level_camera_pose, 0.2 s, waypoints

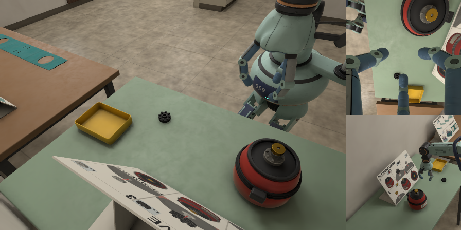R 191 274 357, 0 100 0, -82 0 -57, 55, tips 0 -35 146, 31 18 147, -31 18 147. Camera 537, -3 71 70, 100 4 0
R548568339500600500418500443055t500500500i500500500m500500500

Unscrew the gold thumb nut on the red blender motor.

R549570335500600500410500457055
